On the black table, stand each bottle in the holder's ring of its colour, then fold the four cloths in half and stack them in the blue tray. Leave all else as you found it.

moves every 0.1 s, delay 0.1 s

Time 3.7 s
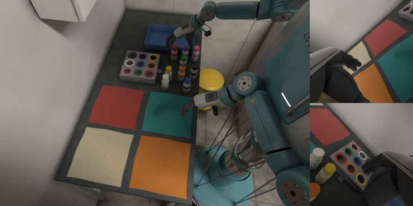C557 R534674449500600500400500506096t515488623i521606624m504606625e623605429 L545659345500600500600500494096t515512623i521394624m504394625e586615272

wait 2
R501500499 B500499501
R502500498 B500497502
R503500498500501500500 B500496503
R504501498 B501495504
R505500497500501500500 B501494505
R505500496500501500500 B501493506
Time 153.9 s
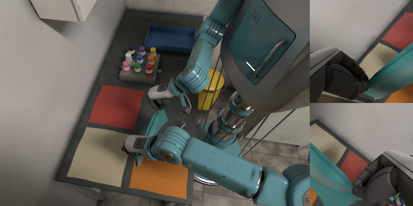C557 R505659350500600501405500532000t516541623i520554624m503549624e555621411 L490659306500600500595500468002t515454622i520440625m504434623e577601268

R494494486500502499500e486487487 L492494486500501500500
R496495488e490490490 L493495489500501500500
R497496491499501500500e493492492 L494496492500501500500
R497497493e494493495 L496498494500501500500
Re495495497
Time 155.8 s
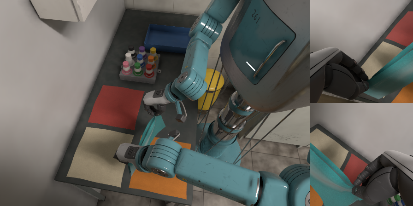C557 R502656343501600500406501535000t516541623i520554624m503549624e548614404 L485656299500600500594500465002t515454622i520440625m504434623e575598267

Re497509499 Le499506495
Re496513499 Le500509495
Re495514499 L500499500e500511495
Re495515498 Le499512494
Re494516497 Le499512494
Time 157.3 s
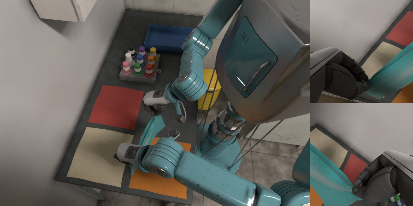C557 R502656343501600500406501535000t516541623i520554624m503549624e543628402 L485656299500600500594500465002t515454622i520440625m504434623e574609261

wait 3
L500500500
hold
hold
B500499494
B500497484
B501494471
B501491459
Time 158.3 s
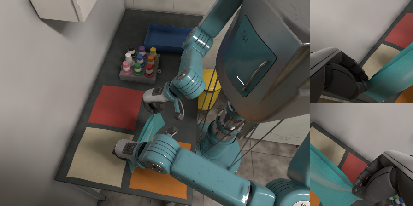C557 R501657347501600501408501538000t516541623i520554624m503549624e543628404 L483656303500600500593500462002t515454622i520440625m504434623e571609263

B501489448
B501488439
B501487432
B501485428
B501485425
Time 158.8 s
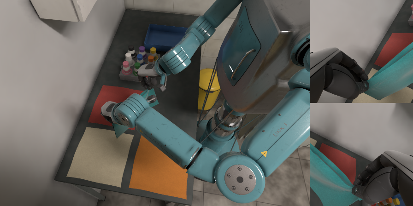C557 R495657377501600500418501558000t516541623i520554624m503549624e548628422 L468656339500600500582500443002t515454622i520440625m504434623e547609278

B501485425
B501485426
B501486430
B501487436
B501489445
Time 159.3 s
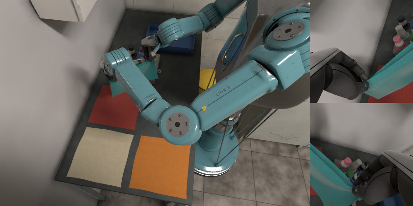C557 R497657416501600500437501578000t516541623i520554624m503549624e561628444 L460656386500600499563499422002t516454622i520440625m504434623e519609306

B501491454
B501493465
B500495477
B500498489
B501499493
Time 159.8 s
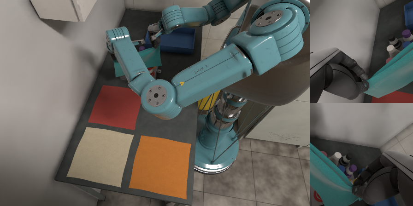C557 R503657434501600500449501586000t516541623i520554624m503549624e571628455 L462656410500600499552499414002t516454622i520440625m504434623e508609325

B502498486
B504496473
B506494460
B507493450
B508492441
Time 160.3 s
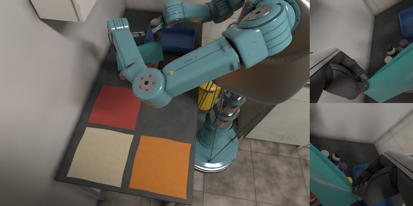C557 R506657446501600500457501590000t516541623i520554624m503549624e575628460 L463656427500600500543500410002t516454622i520440625m504434623e502609335

B509491433
B510489428
B510489425
B510489424
B510489425
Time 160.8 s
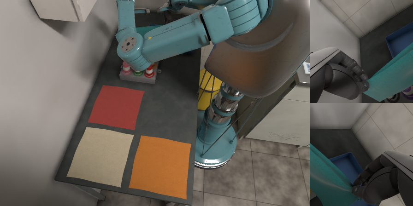C557 R520657478501600499483501599000t516541623i520554624m503549624e590628472 L474656470500600499518499402002t516454622i520440625m504434623e488609371

B509490429
B509491434
B508492441
B507493450
B505494461
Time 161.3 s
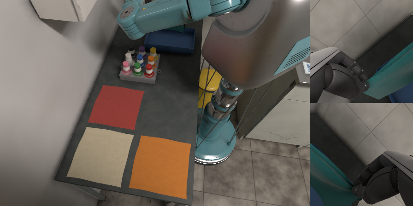C557 R542657504501600499508501600000t516541623i520554624m503549624e609628481 L495656508500600499493499400002t516454622i520440625m504434623e483609409

B504496473
B502498485
hold
hold
hold
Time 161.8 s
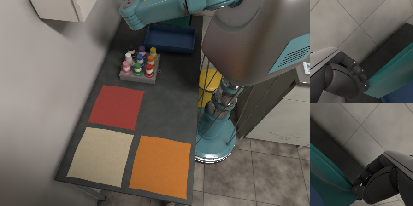C557 R549657510501600499515501599000t516541623i520554624m503549624e615628482 L502656517500600500486500401002t516454622i520440625m504434623e484609423

hold
hold
hold
hold
hold
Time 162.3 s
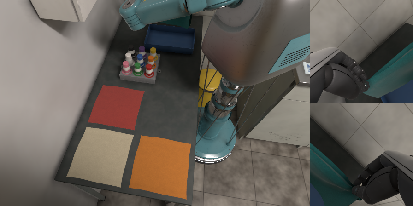C557 R549657510501600499515501599000t516541623i520554624m503549624e615628482 L502656517500600500486500401002t516454622i520440625m504434623e484609423

hold
hold
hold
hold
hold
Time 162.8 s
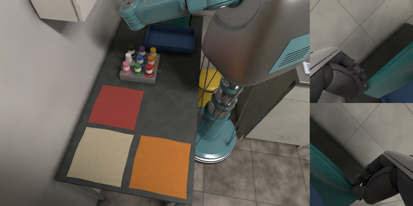C557 R549657510501600499515501599000t516541623i520554624m503549624e615628482 L502656517500600500486500401002t516454622i520440625m504434623e484609423

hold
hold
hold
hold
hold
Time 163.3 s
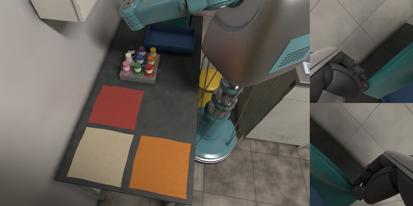C557 R549657510501600499515501599000t516541623i520554624m503549624e615628482 L502656517500600500486500401002t516454622i520440625m504434623e484609423

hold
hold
Re501496507
Re503489518
Re503483526
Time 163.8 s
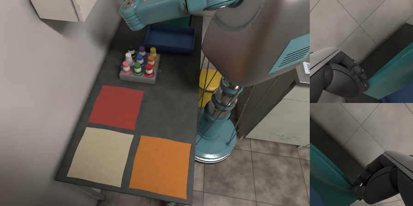C557 R549657509501600499515501599000t516541623i520554624m503549624e615628483 L502656517500600500486500401002t516454622i520440625m504434623e484609423

Re503479528
R500500500e501476527
Re500474525
Re499472523
Re498471520
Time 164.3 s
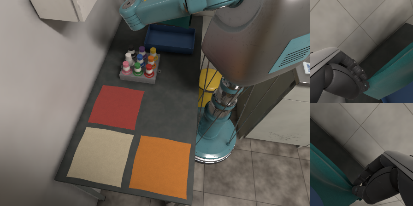C557 R549657509501600500515500599000t516541623i520554624m503549624e616617497 L502656517500600500486500401002t516454622i520440625m504434623e484609423

R500500498e497477513 L499501497
R499501493e496487505 L499502493
R498503485e494494500 L499503486
R497504479e492496497 L498504480
R497506475e490499493 L496506475
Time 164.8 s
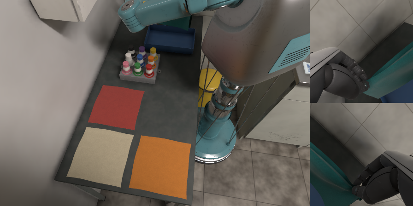C557 R548658505501600499515501599000t516541623i520554624m503549624e614607502 L502657513500600500486500401002t516454622i520440625m504434623e483609420

R496506473 L496507473
R496507472 L497508472
R496506472 L497507473500501500500
R497507473500501500500 L496506474
R497506475 L496506475
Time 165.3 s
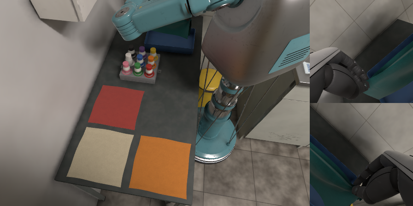C557 R546661491501600499515501599000t516541623i520554624m503549624e609609497 L500661499500600500485500401002t516454622i520440625m504434623e479608406

R497505479 L498505480
R498503485 L499504486
R499502492 L499502493
R500501498 L499501497
hold
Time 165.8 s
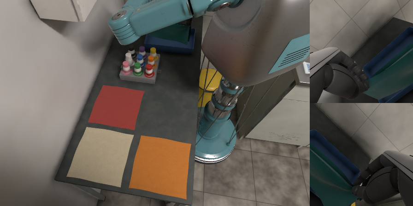C557 R545663483501600500516500599000t516541623i520554624m503549624e606612491 L499663491500600500485500401002t516454622i520440625m504434623e477605398

hold
hold
hold
hold
R500503500 L500503501
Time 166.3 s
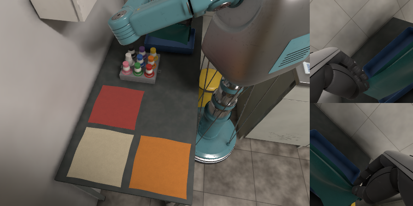C557 R546663483501600499516501599000t516541623i520554624m503549624e606612491 L499663491500600500485500401002t516454622i520440625m504434623e477605398

R500510500e499507502 L500510501e501513501
R500518500e498516503 L500518500e502524500
R500524500e498521503 L500525499499500500500e502530499
R499526500e498521502 L499527500e502529500
R500524500e498520503 L500525500e501527500
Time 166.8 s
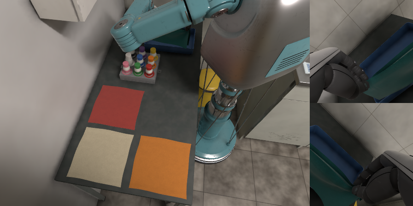C557 R546671483501600499516501599000t516541623i520554624m503549624e606617492 L499671491500600499485499401002t516454622i520440625m504434623e478613398

R500523500e498520504 L501522500e500525500
R500522500e498520504 L501521500e500525500
R500521500499500500500e497519504 L500522500e500524500
R500520500e497518505 L500521500e500524500
R500520500e497518505 L500520500e500524499
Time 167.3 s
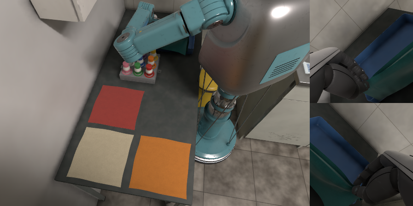C557 R546683483501600499516501599000t516541623i520554624m503549624e604628494 L499683491500600499485499401002t516454622i520440625m504434623e479627398

R500517500e496517505 L500516500e499523499
R500509500e497512504 L500509500e499517499
R500503500501500500500e498505502
hold
hold
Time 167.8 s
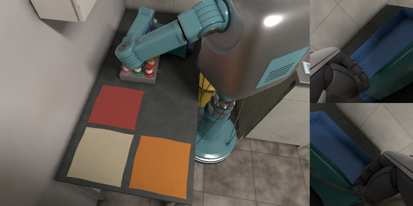C557 R545689483501600499516501599000t516541623i520554624m503549624e603635496 L499689491500600499485499401002t516454622i520440625m504434623e478636397

hold
hold
hold
hold
hold
hold
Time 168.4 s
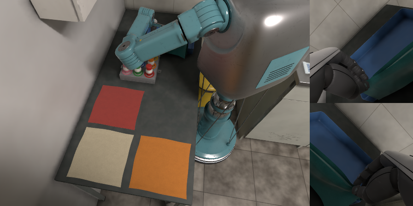C557 R546689483501600499516500599000t516541623i520554624m503549624e603635496 L499689491500600499485499401002t516454622i520440625m504434623e478636397

hold
R501501502 L500501502
R501501504 L500502504
R501502506 L501503506
R501504508 L502503508
R502505511 L502504510
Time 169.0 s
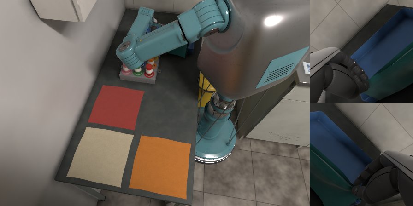C557 R546689485501600499516501599000t516541623i520554624m503549624e604635497 L499690492500600499485499401002t516454622i520440625m504434623e479637399

R502506513 L502506513
R502507515e508505505 L502507516
R503508517e510509504 L503508517
R504508519 L503508519
R504509520 L504508520
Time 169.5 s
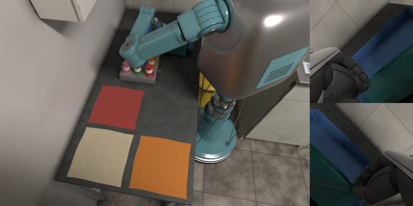C557 R547693492501600499516500599000t516541623i520554624m503549624e607637499 L500693500500600499485499401002t516454622i520440625m504434623e481642406

R504508521 L504508521
R503507521 L503507521
R503506521 L503506521501500500500
R504506521 L504506521
R504506521 L504506521
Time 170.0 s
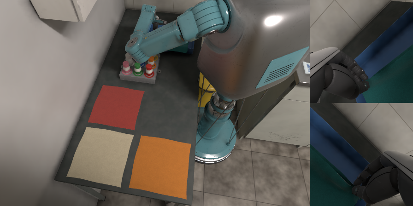C557 R549697502501600499516501599000t516541623i520554624m503549624e612637503 L502697510500600499485499401002t516454622i520440625m504434623e486646416

R504506521 L504506521
R503508521 L503508520
R503510520e508507501 L503510519
R503513517e508509499 L503512518
R504515515 L503514516
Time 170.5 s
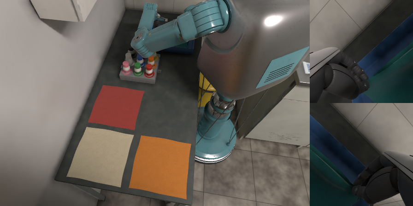C557 R550700513501600499516501599000t516541623i520554624m503549624e616638505 L504701521500600499485500401002t516454622i520440625m504434623e491648426

R502516513 L502516513
R502517511 L502517511
R501516508e502509494 L502516508
R501515505e502512492 L501515505
R501513503e501510493 L500512503
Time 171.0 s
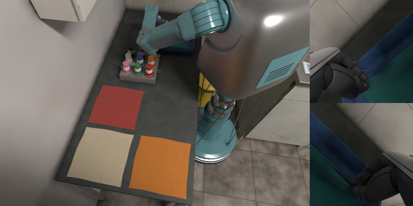C557 R552709520501600499516501599000t516541623i520554624m503549624e618642504 L505709528500600500485500401002t516454622i520440625m504434623e497650433

R501510502 L500511502
R500507501 L501508501
R500505500 L500506500
R500503500
L500501500
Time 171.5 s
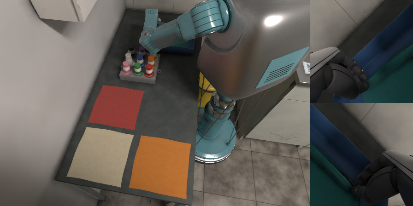C557 R552714521501600499516501599000t516541623i520554624m503549624e618645501 L505714529500600500485500401002t516454622i520440625m504434623e499651435

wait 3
Rt501514495i500491497m501496498 Lt501490496i500511496
Rt500502498i501500499m501505500 Lt500502500i500503499m500499501
Rt499489501i501511501m501513500 Lt499516502i501495500m500498502
Rt499484502i501514501m500517501 Lt499520503i500492501
Rt499484502i500513501m500515501 Lt499518502i500491501
